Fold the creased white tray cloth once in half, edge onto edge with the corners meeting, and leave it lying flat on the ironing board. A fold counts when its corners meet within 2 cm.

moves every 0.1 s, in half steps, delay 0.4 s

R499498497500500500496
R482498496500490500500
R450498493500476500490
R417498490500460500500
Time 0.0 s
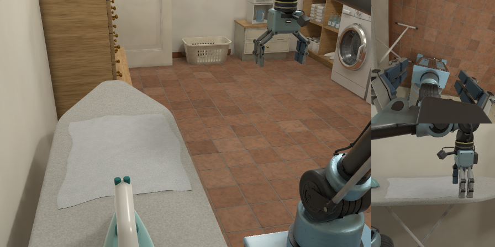C526 R573589534500600500598500519120

R391500487500446500500
R377502486499440502493
R370504486499436502500
R368506485501434503491
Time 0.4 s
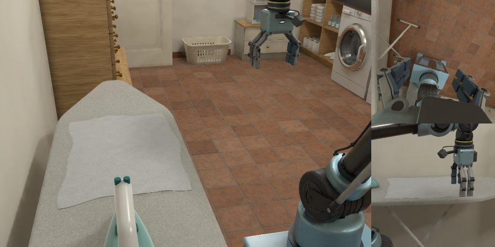C526 R563589533501600500593499536109

R368508485499434502500
R371508485498436503492
R370510486498436503500
R371510485499434502491
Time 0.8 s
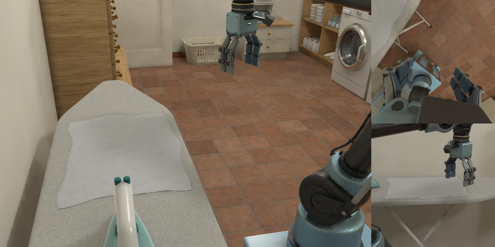C526 R535590530501600501567499575095

R370512486499434502500
R373514486498436503492
R373516486498436503500
R375516487499434502492
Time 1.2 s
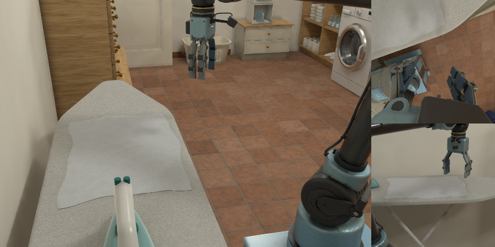C526 R504593527501600501517499599079

R374518489499434502500
R375520487501438503493
R375520487501442503500
R376524488499450502497
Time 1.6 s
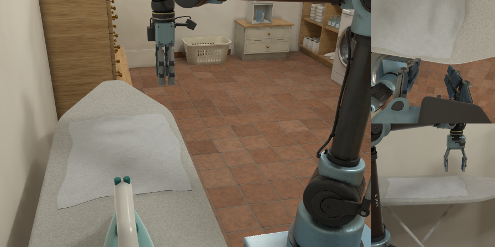C526 R479596524501600500474500597066

R378534489499460502500
R378542489499468502497
R379548487499470502500
R391548490501472503500
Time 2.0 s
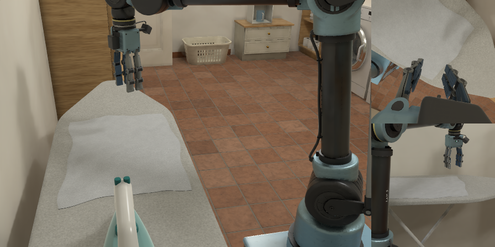C526 R452601522501600500436500577056

R414540492501476503500
R445526495499484502500
R478510498
hold
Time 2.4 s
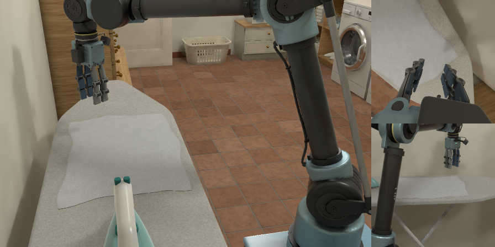C526 R427611519500600500420500560053

R501498498
hold
hold
hold
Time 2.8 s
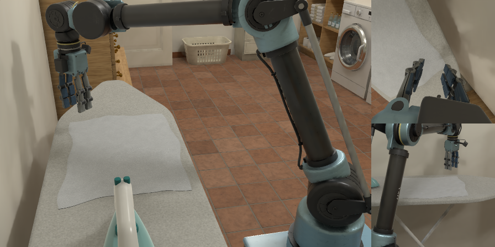C526 R420615519500600500416500554053

R502496497
hold
hold
hold
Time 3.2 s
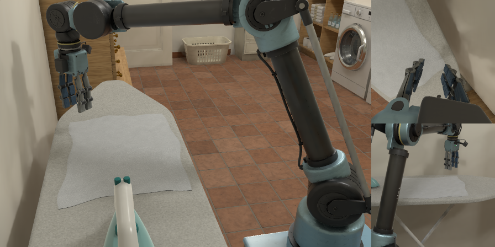C526 R420615519500600500416500554053

R493516500
R487534502
R485542502503500499500
R487540502
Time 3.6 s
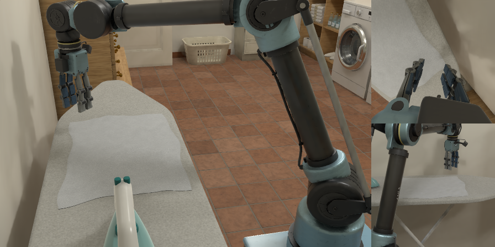C526 R420615518500600500416500554053

R492540502
R497536501
R501530498
R501522498
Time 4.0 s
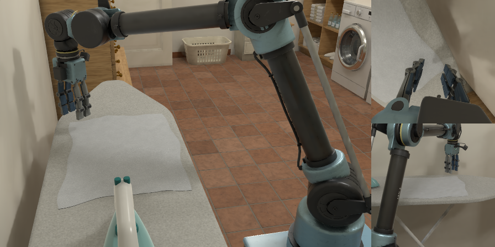C526 R417623519500600501416500554053

R499514497
R499510497
hold
R501502498500500500497
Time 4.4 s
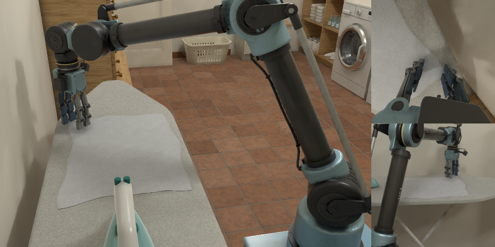C526 R417630519500600501416500554053

R501502498500500500496
R501502498500500500509
hold
hold
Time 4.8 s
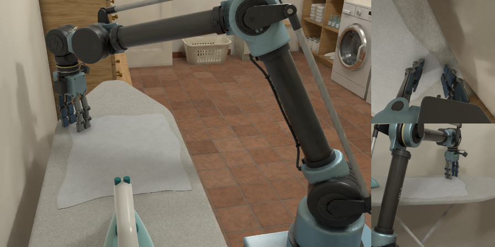C526 R417631519500600501416500554053

hold
R503502495500500500490
R507502492500500500490
R511502490500500500490
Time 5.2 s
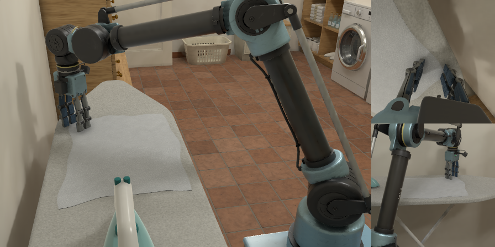C526 R417631519500600500416500554052

R511504490500500500490
R512504491500500500490
R512504491500500500490
R511504490500500500490
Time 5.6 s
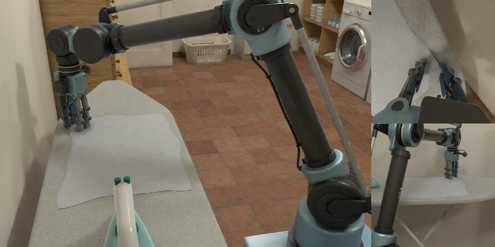C526 R418631519500600500416500554042

R511504490499500497490
R511504490498500499490
R511504490500500500490
R509500494500500500492
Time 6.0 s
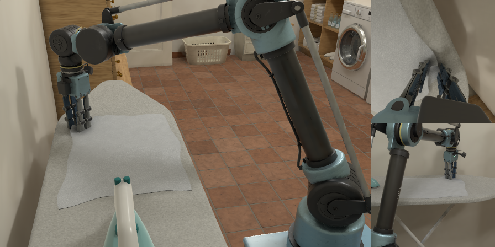C526 R420631517500600501416499554022

R505494496498500499493
R503484495500500500494
R504476493500500500494
R503482495500500500494
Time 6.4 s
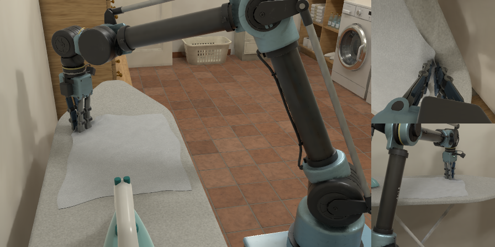C526 R422631516500600501416499554012

hold
hold
hold
R501498498
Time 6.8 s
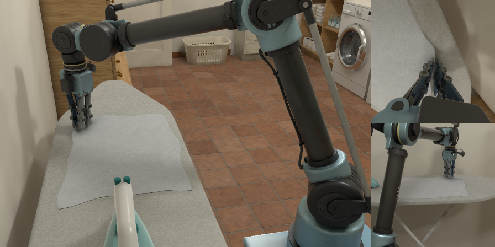C526 R423628515500600500416500554011

hold
hold
hold
R508496491510496515500
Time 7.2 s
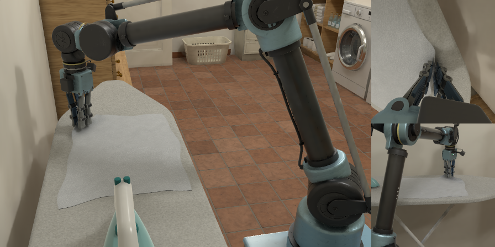C526 R423628516500600500416500554011

R519492484519492530500
R530488478525490543500
R532488478530490551500
R540488477530484558500
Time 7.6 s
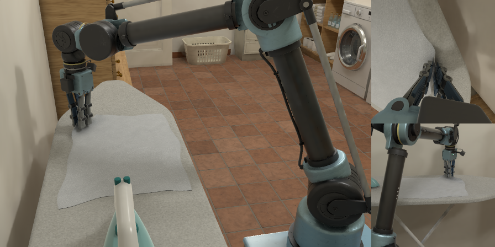C526 R423628515496600503415495553011

R543490475529476564500
R548492475525470567500
R552492476523464566500
R557492483518466558500
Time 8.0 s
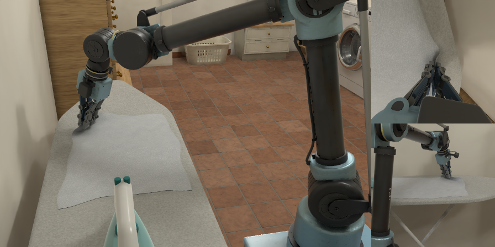C526 R430626511460589520420455540003

R559494491512468542500
R559496496507470530500
R567500501504468524500
R577502505502464520500
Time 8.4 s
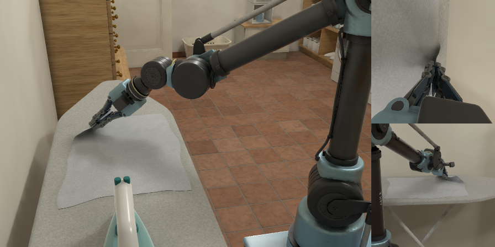C526 R441625507420557517444418513003

R579502513501464514500
R580506523499466506500
R568512527500476500500
R550516526501488498500
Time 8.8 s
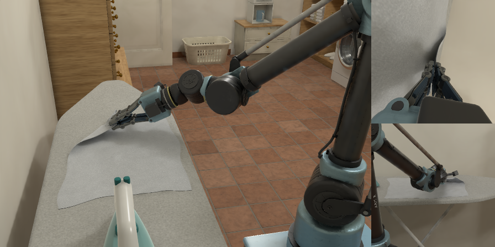C526 R456625508408540497460408498003

R527512514
R509504505
R501500498
hold
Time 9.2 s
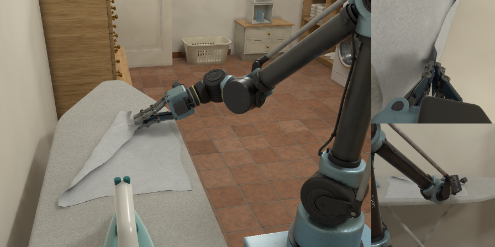C526 R470628513409537481464407492003

hold
hold
R497492498500500500515
R495484497500500500533
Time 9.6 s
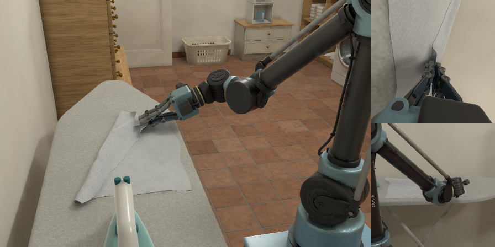C526 R471629514409538481463407492003

R495482497
R495482497500500500527
R493484496
R498482496
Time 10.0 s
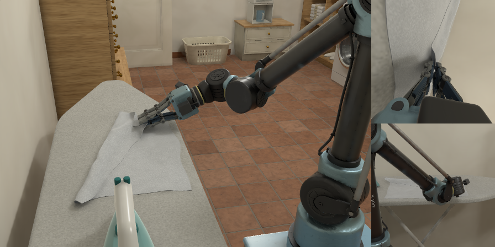C526 R471627514409538481463407492025

R520470503
R538460507
R528470503
hold
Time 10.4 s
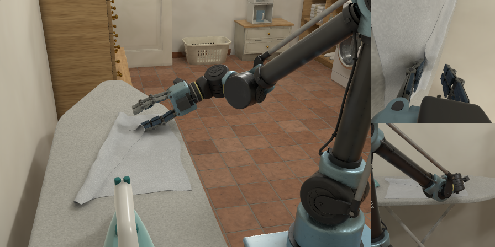C526 R470624514409538481463407492052

R499496497
hold
R498498496501500498493
R488498497503498483500
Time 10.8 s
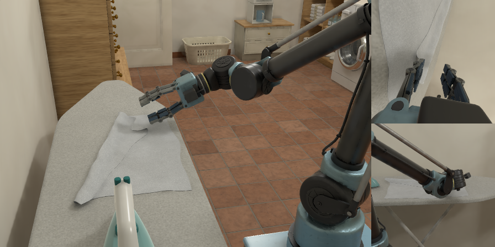C526 R475618515409538481463407492052

R475498494507498465481
R463498492514496446500
R456496492518496432485
R452494494519498427500
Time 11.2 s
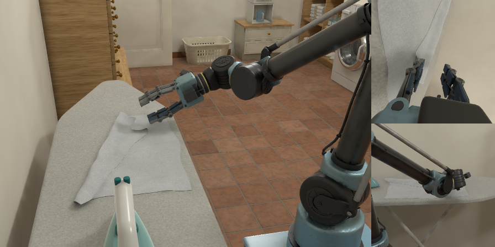C526 R474618515412543481458410491045

R452494494519496427486
R452494494519496427500
R454494495520496428489
R461496495516498439500
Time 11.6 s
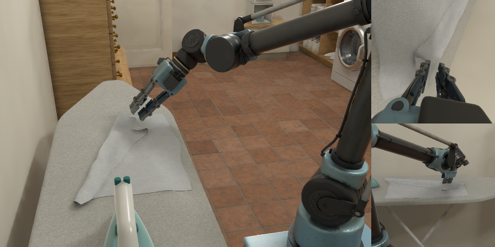C526 R465618514442580486422440480020

R471498494511498455500
R486498496506498475500
hold
hold
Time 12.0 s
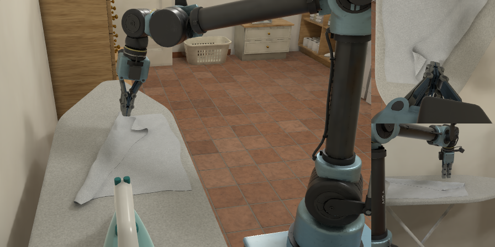C526 R455617513489599498404489473000

hold
R505510496500488500500
R511522493498478499500
R511536493497476501500
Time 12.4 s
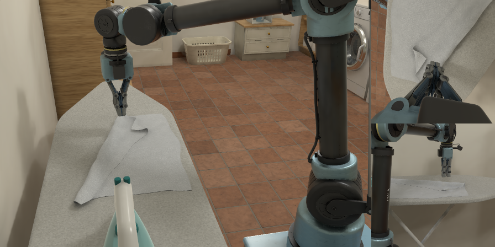C526 R453617512500600501404500472000

R508546495499478502500
R503548495500486500500
R504540498
R518520509
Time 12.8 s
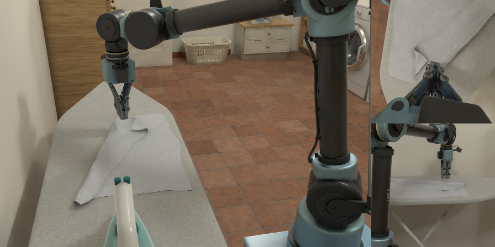C526 R455622512500600500408500460000

R535504516
R542496519
R541496520
R543494522
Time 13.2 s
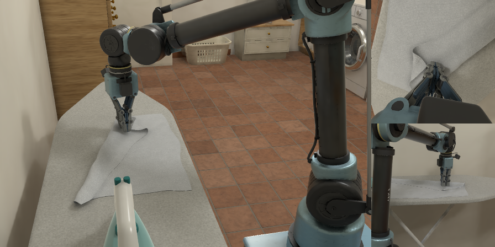C526 R457630513500600500411500454000

R541494520
R543496522
R540492519
R524474510
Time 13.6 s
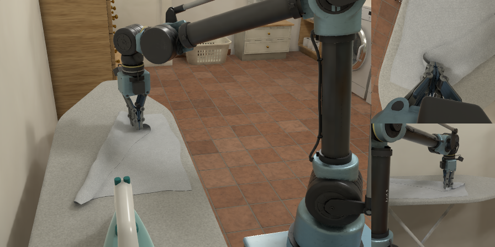C526 R466630517500600499411500454000

R509456501
R500446500
R498446499
R499466497
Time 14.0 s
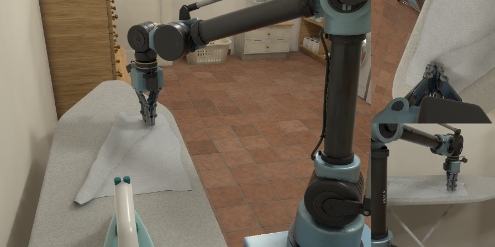C526 R474627522500600499411500454000

hold
R499498497
hold
R500498496500502500510
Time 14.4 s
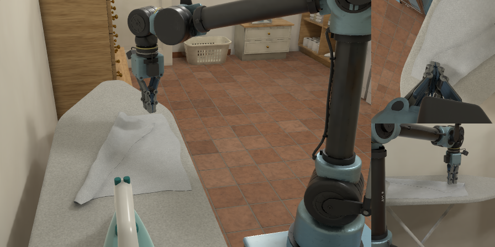C526 R474617522500600499411500454000

R496494484500520500507
R488490469500540500513
R481486454500562500500
R478484444500578500517
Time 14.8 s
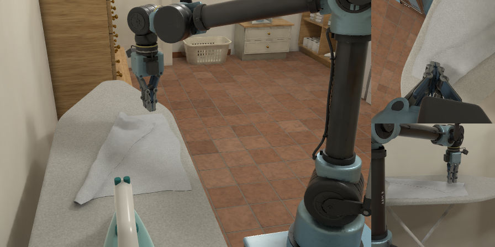C526 R474617522500600499411500455000

R476482439500586500500
R476480439500588500509
R476480439500586500500
R478482440500586500509
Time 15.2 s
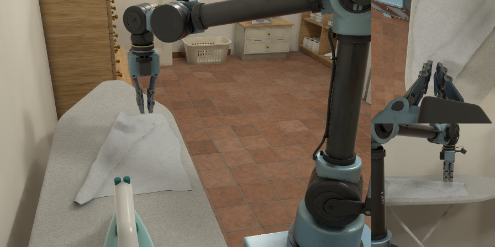C526 R470614511500600500400500505022

R478482440500588500500
R476482439500588500510
R476482439498586499500
R476482439497586501509
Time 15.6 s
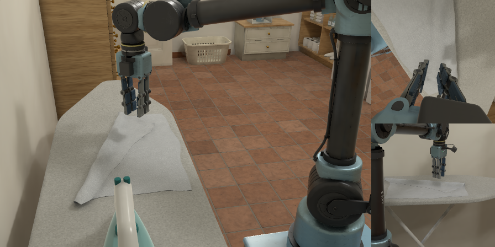C526 R465611500500600500419500559037

R475482441499586502500
R477482442500584500506
R482486452500570500500
R488488462500552500500
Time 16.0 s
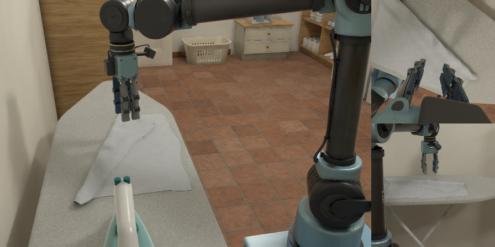C526 R460607487500600500472500596054

R494492480498530499500
R498498492
R499500497499500502500
hold
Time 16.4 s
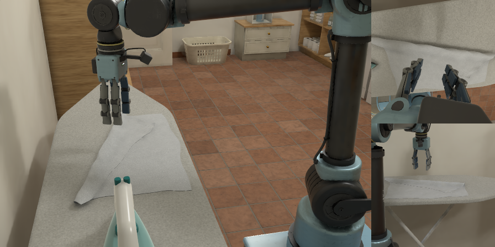C526 R456604477500600501524499597060

R501498498
R501504498
R498532499
R493562500
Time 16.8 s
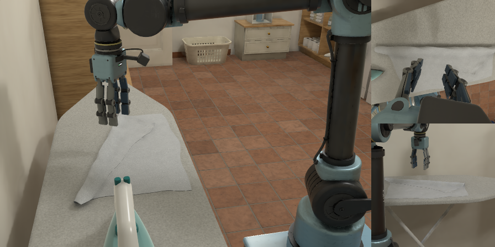C526 R455604476500600500528500596060

R492576502
R492576502501502498500
R496566500
R499554497500500500500
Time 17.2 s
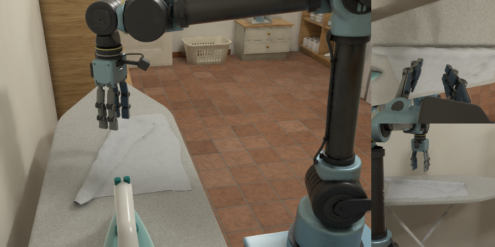C526 R455611476499600500528500596060

R501540498
R501528498
R501516498
R501510498
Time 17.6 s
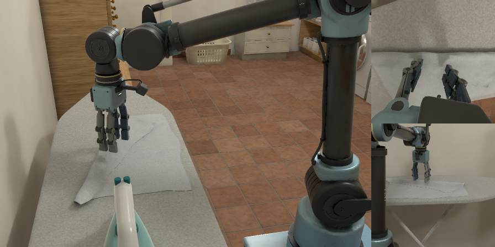C526 R454626477500600500529500596060

hold
hold
hold
hold
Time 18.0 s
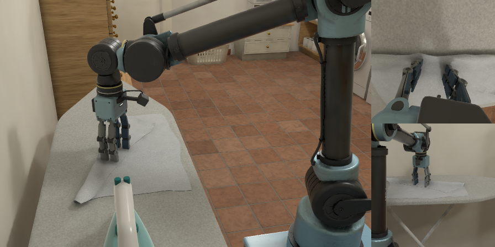C526 R454631477500600500529500596060

R509502501500496500500
R520502503500492500500
R531500507500486500500
R540500511500482500500
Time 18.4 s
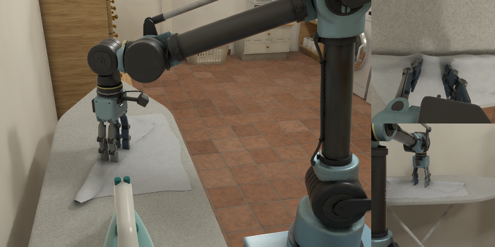C526 R454631477500600500529500596060

R543502514500482500500
R541500513501482498500
R525500508501488498500
hold
